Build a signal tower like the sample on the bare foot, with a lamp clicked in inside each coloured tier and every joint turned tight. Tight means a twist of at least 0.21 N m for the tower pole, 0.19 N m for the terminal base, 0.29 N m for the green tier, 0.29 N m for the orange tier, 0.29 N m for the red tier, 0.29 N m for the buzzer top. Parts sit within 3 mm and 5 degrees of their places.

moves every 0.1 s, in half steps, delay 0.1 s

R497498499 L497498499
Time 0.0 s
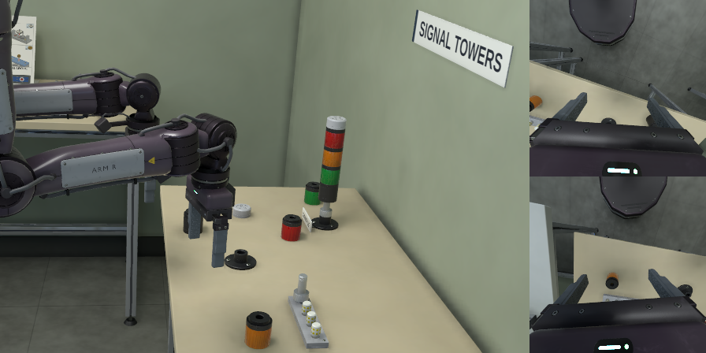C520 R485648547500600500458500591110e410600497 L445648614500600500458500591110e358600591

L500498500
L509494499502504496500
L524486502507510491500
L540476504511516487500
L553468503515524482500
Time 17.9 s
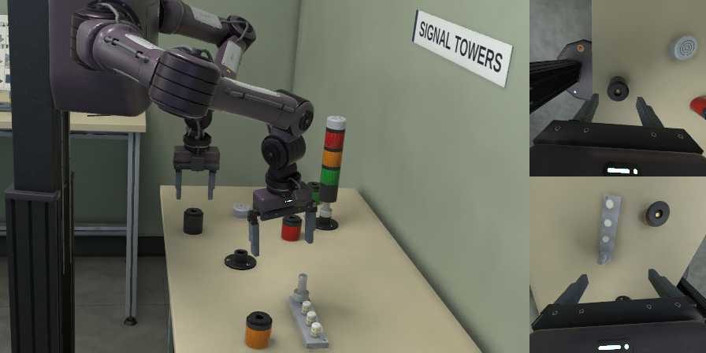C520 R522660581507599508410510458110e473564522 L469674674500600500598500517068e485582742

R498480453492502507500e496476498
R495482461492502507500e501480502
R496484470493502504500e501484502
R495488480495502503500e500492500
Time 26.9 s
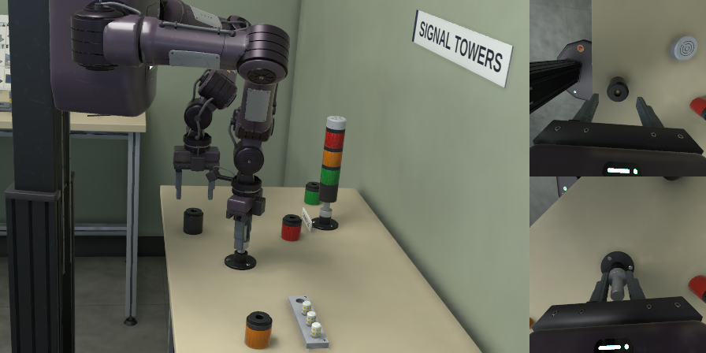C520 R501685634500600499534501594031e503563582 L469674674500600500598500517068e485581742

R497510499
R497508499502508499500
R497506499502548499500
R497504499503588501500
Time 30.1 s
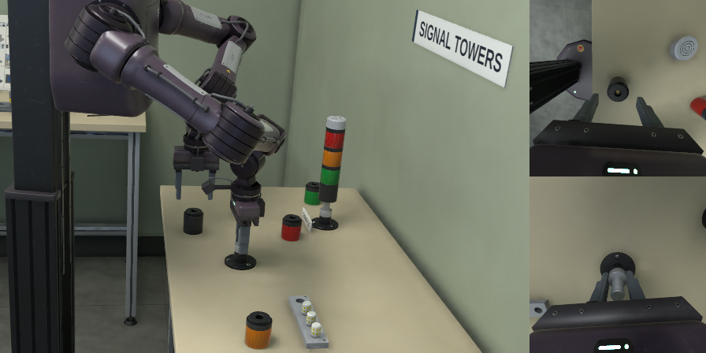C520 R501688634500600500487500599031e492597564 L469674674500600500598500517068e485582742

hold
hold
R497502499500500500514
hold
hold
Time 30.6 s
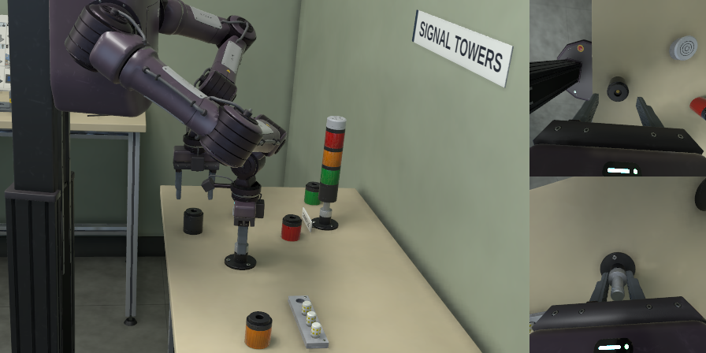C520 R501688634500600500496500600031e492597564 L469674674500600500598500517068e485582742

hold
hold
hold
R497496499500474500500
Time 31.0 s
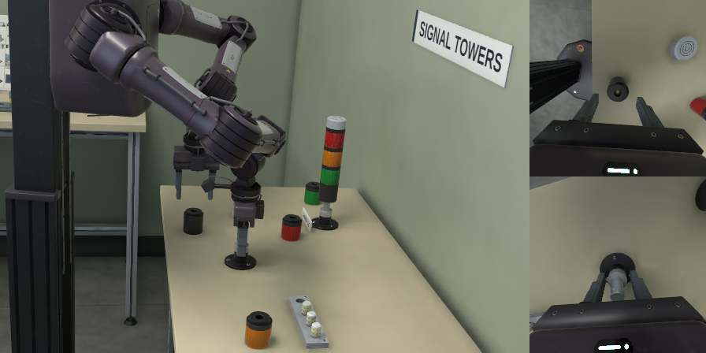C520 R501688634500600500496500600045e492598564 L469674674500600500598500517068e485582742

R497494499500430500500e514476504
R499496498500400500500
R500498500500390500500
R497498499500390500500
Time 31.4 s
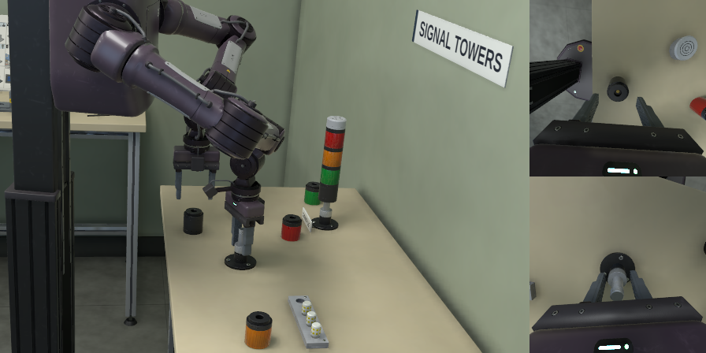C520 R501688634500600500443500582045e494594565 L469674674500600500598500517068e485581742

R499498498500390500500e518464510
R499498498500390500500
R497498499500390500500
R497498499500390500500
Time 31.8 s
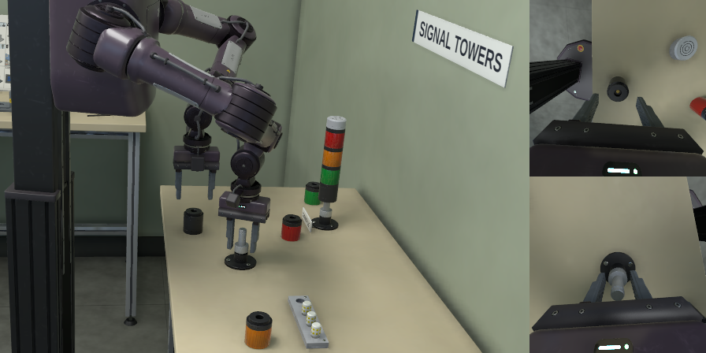C520 R501687634500600500401500512045e497587567 L469674674500600500598500517068e485581742

R499498498500390500500e515464517
R499500498500390500500
R497498499500390500500
R497498499500390500500e511462523
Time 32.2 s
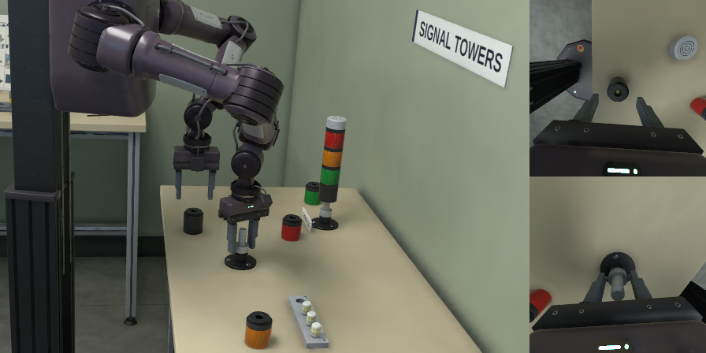C520 R501688634500600500426500433045e500579571 L469674674500600500598500517068e485582742

R499498498500390500500
R499498498500388500500
R497498499500388500500e504482514
R499500498500390500500e500500500
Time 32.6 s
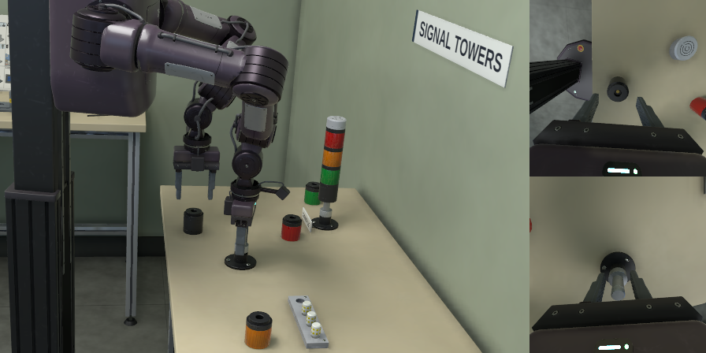C520 R501687634500600500502500400045e502571576 L469674674500600500598500517068e485582742

R498500497500390500500e499506494
R499498498500390500500e500500496
R497498499500390500500e500500500
R497500499500390500500e500500500
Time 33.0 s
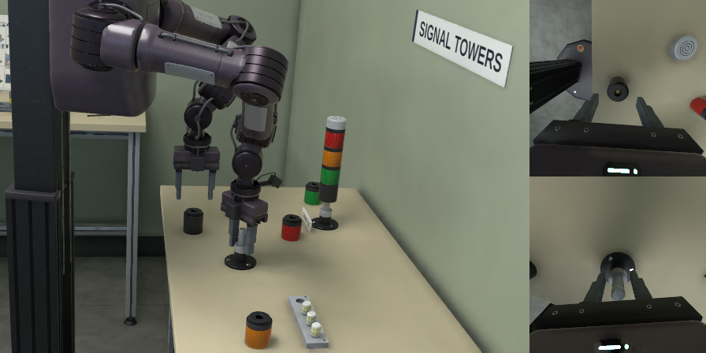C520 R501687634500600500576500436045e502571576 L469674674500600500598500517068e485581742

R497500499500390500500e500500500
R499500498500414500460e499506498
R499498498500460500460
R499498498500492500460
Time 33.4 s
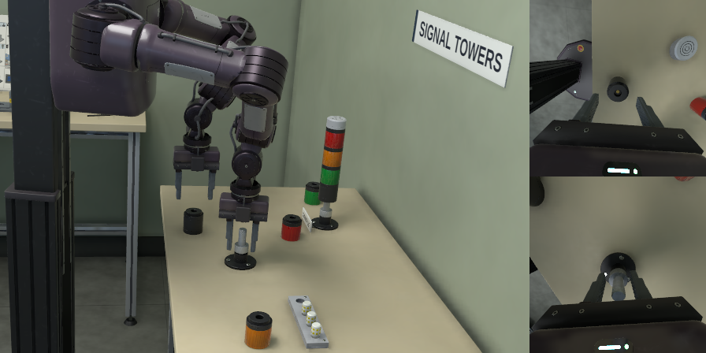C520 R501688634500600500600500500044e502571576 L469674674500600500598500517068e485581742

R499498498500500500462
hold
hold
R497500499500526500500
R497500499500570500500
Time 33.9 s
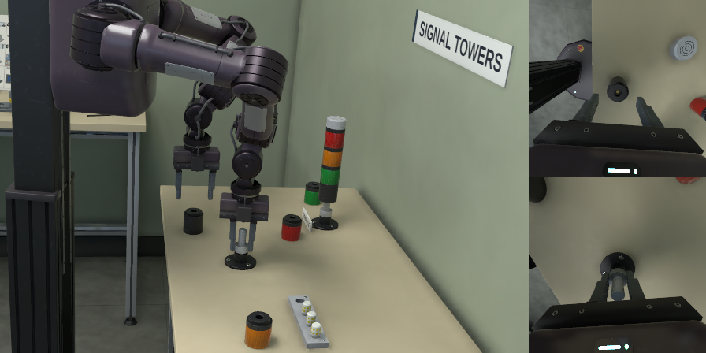C520 R501687634500600500600500501031e502571576 L469674674500600500598500517068e485581742

R497500499503598501500
R497500499502608499500
R497500499500610500500
R497500499500610500500
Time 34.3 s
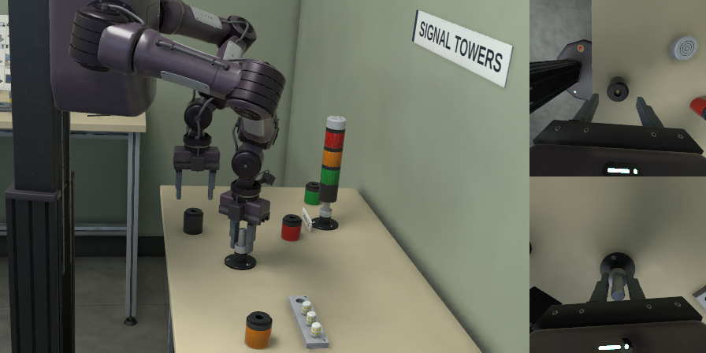C520 R501687634500600500580500439031e501578571 L469674674500600500598500517068e485581742

R497500499500608500500
R497500499500608500500
R497500499502608499500e486530488
R497500499502608499500
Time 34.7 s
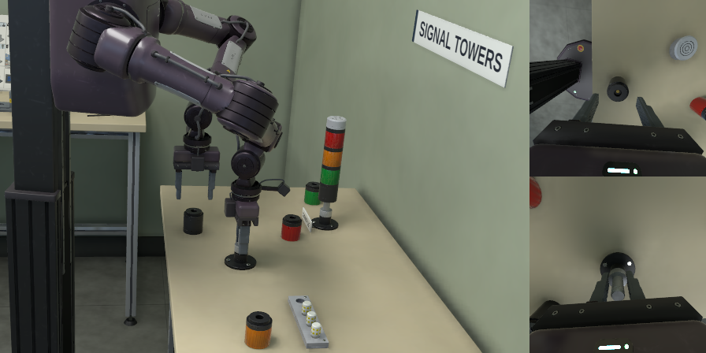C520 R501688634500600500508500400031e497586568 L469674674500600500598500517068e485581742

R496500500500608500500
R496500500500608500500
R496500500502608499500
R497500499500608500500e495512499
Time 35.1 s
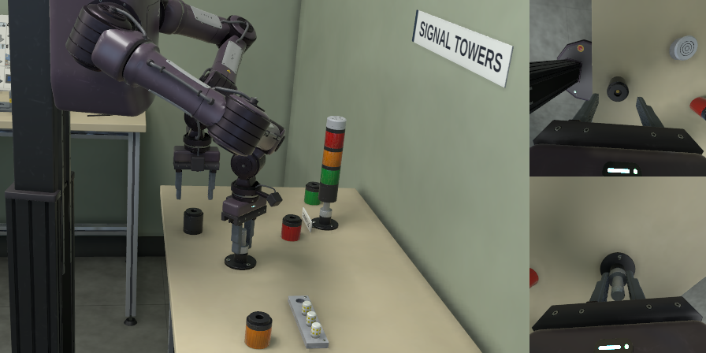C520 R501688634500600500432500427031e494593565 L469674674500600500598500517068e485581742

R497500499500608500500e501500502
R497502499500608500500e503496501
R497502499500608500500e498504501
R497502499500610500500e501500502
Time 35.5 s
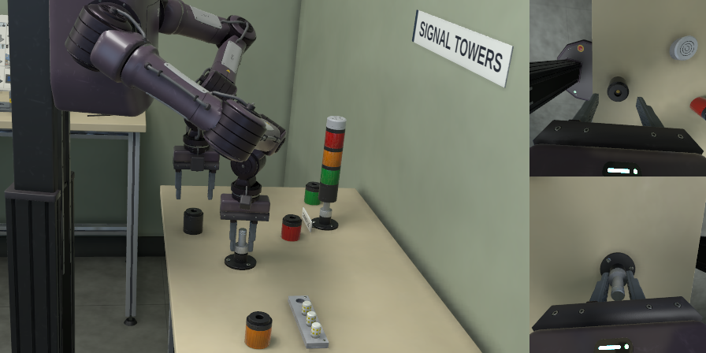C520 R501688634500600500400500501031e493594565 L469674674500600500598500517068e485581742

R497500499500610500500e502498503
R497502499500608500500e499502503
R497502499500608500500
R497500499500608500500
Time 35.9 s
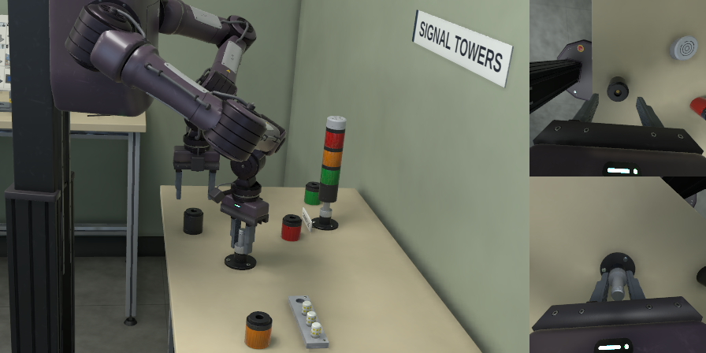C520 R501688634500600500434500575031e493595564 L469674674500600500598500517068e485581742

R497500499500584500500e490518499
R497500499500540500500
hold
hold
